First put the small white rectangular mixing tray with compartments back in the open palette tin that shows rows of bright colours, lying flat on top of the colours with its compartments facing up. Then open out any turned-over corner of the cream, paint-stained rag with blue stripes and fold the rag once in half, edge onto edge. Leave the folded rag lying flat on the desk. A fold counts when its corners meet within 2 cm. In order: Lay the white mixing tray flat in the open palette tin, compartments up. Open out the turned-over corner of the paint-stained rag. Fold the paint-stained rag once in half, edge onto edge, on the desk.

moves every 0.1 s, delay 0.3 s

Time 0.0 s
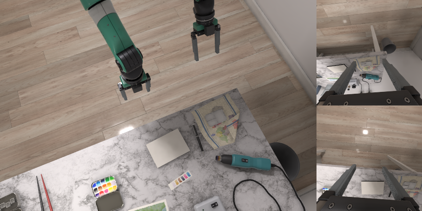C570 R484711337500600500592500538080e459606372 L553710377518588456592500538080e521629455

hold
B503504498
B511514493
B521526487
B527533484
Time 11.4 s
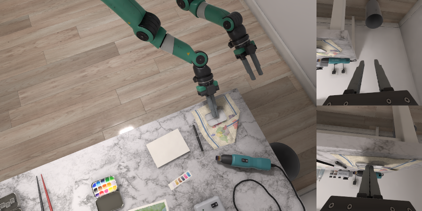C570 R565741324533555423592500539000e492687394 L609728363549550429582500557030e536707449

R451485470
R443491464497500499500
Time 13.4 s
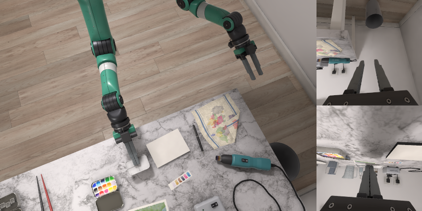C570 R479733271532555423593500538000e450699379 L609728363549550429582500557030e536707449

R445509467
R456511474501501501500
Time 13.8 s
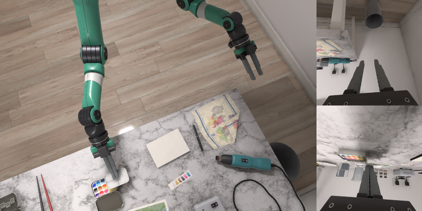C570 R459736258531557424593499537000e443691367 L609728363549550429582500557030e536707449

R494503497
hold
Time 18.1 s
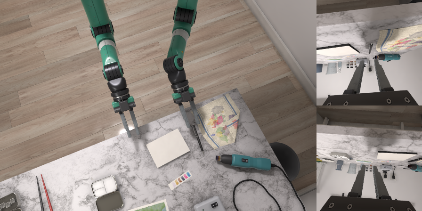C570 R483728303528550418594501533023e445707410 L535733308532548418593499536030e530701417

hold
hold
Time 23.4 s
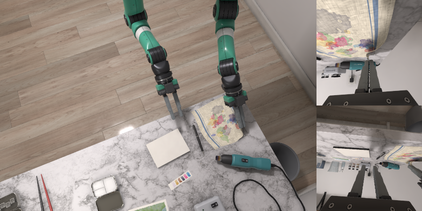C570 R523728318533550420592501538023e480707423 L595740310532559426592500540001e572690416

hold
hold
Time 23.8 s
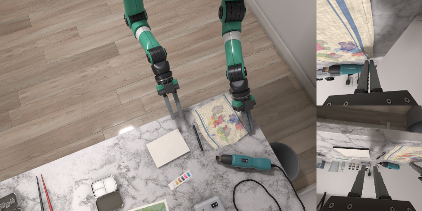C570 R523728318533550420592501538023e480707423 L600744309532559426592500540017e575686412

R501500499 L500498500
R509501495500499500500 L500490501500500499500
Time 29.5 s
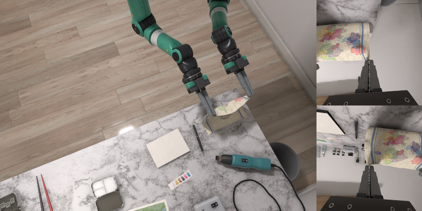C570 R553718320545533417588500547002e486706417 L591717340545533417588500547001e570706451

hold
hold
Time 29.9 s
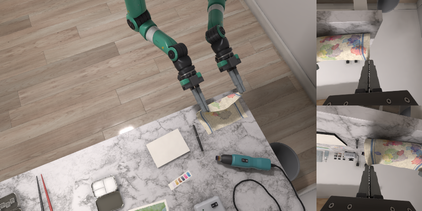C570 R551724324544534417588500547002e483707421 L589723344544534417588500547001e570707455

hold
R504503491503502501500 L505504489503502501500
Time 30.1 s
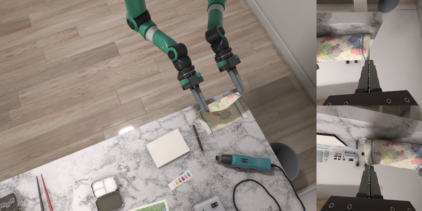C570 R551724324544534417588500547002e483707421 L589724344544534417588500547001e570707455

R509508482505503503500 L511509478506503502500
R514514473508504504500 L517515467508504504500
R516520468510504505500 L519519462510505505500
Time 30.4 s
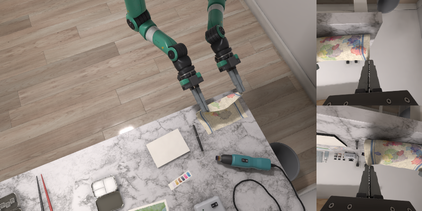C570 R551724324544535417588500547002e483707421 L589724344544535417588500547001e570707455

R515526468511504505500 L518526464511504506500
R514532470512503506500 L516531467512504506500
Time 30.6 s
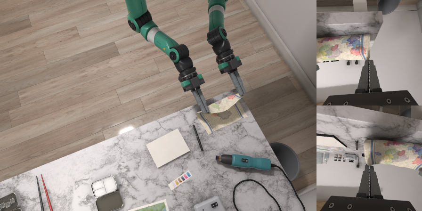C570 R554726319541539418590500545002e487706417 L592726338541540418589500545002e570706451

R511536475511502506500 L513535472511502505500
R509537481511502505500 L510537479510502505500
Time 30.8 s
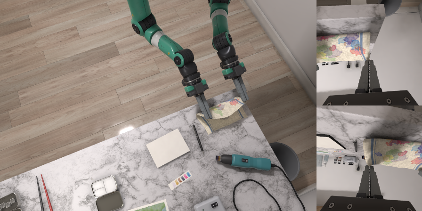C570 R556730314538545419590500543002e491705412 L595730332538546420590500543002e571705444

R505534488509501504500 L506534487508501504500
R503527494 L503528494506501503500
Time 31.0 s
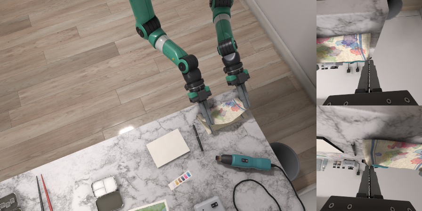C570 R557734311536549421591500542002e496703406 L596734329536550421591500542002e572703438

R501518498504500502500 L501518498504500502500
R500510500502500501500
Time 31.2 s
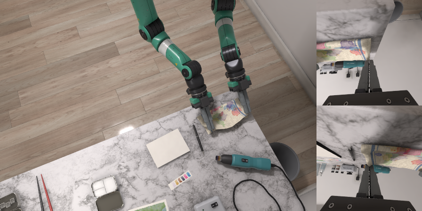C570 R559741308534555424591500541002e498701403 L598741326534555424591500541002e573701434

L500504500
hold
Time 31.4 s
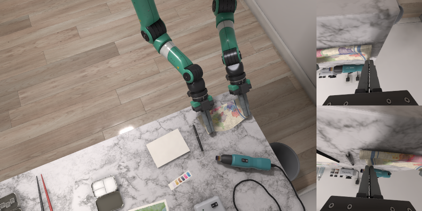C570 R559744308534557425591500541002e500700401 L598744325534557425591500541002e573700432

hold
hold
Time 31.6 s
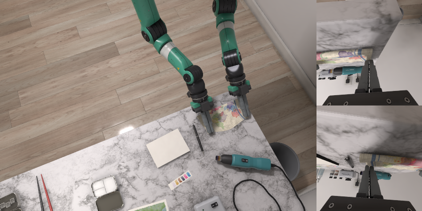C570 R559745308534557425591500541002e500700401 L598744325534557425591500541002e573700432

hold
R500500500500500500512 L500500500500500500513
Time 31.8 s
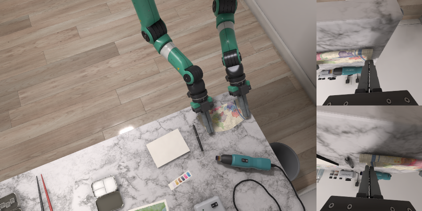C570 R559745308534557425591500541002e500700401 L598744325534558425591500541002e573700432

hold
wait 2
R499498500 L500498501
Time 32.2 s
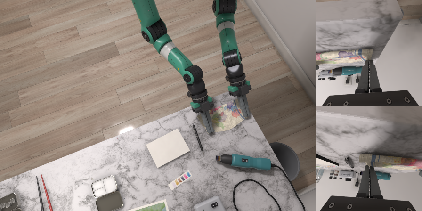C570 R559745308534557425591500541002e500700401 L598744325534558425591500541006e573700432

R497488503499500500500 L500488505499500499500
R492476507498500499500 L500476512498500499500
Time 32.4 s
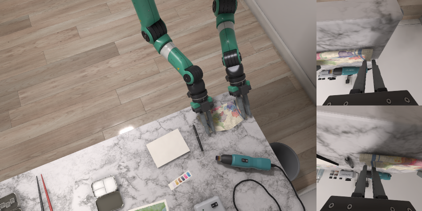C570 R559745308534557425591500541014e500700401 L598744325534558425591500541015e573700432

R481465517496500498500 L500466525496500498500
R471461526495500497523 L500462539494500497523
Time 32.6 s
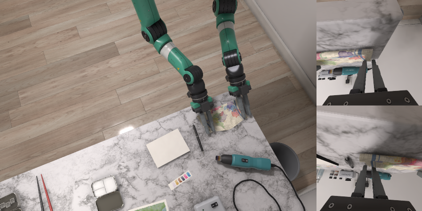C570 R559744308534557425591500541014e500700401 L598744325534558425591500541015e573700432

R461463535494500497500 L500463551493500497500
R456467540494500497540 L500466559493500497540
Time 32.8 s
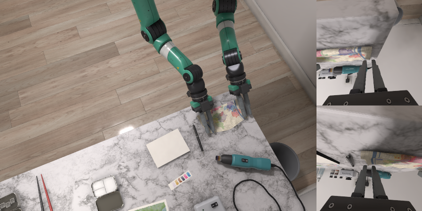C570 R558741309534556425591500541014e497702403 L598741327534557425591500541015e573702435

R453471542494500498534 L500471563493500497530
R454475540494500498500 L500476562494500497500
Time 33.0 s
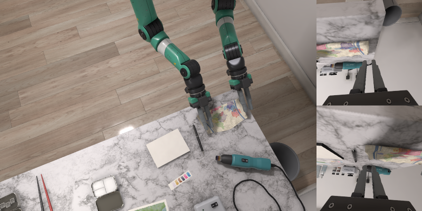C570 R552733314535553423591500541027e492704409 L598733335535553423591500541030e572704443

R465483530 L501483546495500497500
L501490528
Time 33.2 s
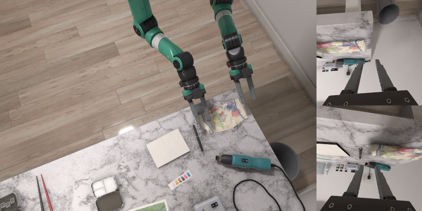C570 R545729320536550422591500541055e486706417 L598728344535550421591501541059e572706453

R492496507
hold
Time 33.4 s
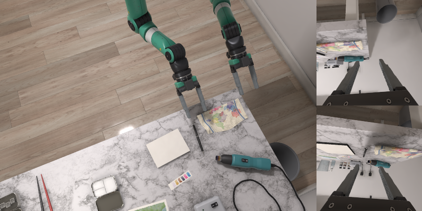C570 R540726325536549421591500541061e481707424 L598726351536548420591500541060e571707462

hold
hold
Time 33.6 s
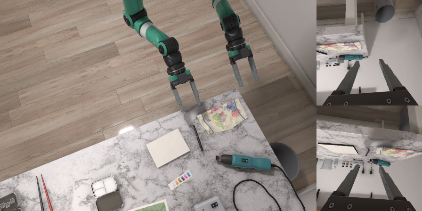C570 R536724328537547420591500542061e479707426 L598724356536546419591500541060e571707465

hold
hold
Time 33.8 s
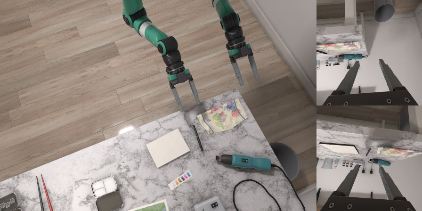C570 R536724328536547420591500541061e479707426 L598724356536545419591500541060e571707466

hold
hold
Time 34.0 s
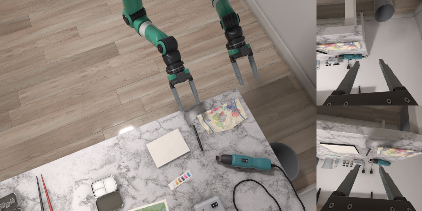C570 R536724328536547420591500541061e479707426 L598724356536545419591500541060e571707466

hold
hold
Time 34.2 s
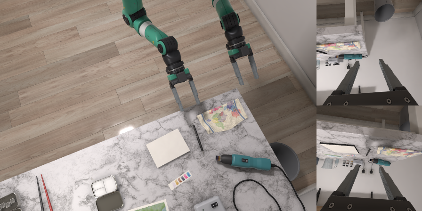C570 R536724328536547420591500541061e479707426 L598724356536545419591500541060e571707466

hold
hold
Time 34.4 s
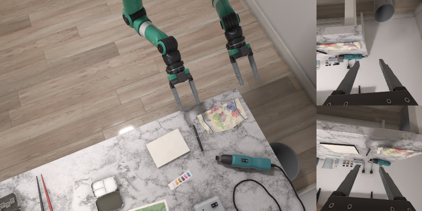C570 R536724328536547420591500541061e479707426 L598724356536545419591500541060e571707466

hold
hold
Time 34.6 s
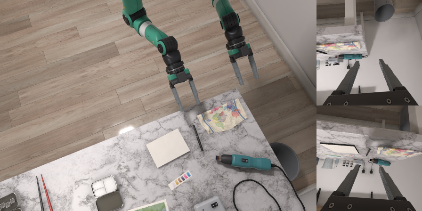C570 R536724328536547420591500541061e479707426 L598724356536545419591500541060e571707466

done
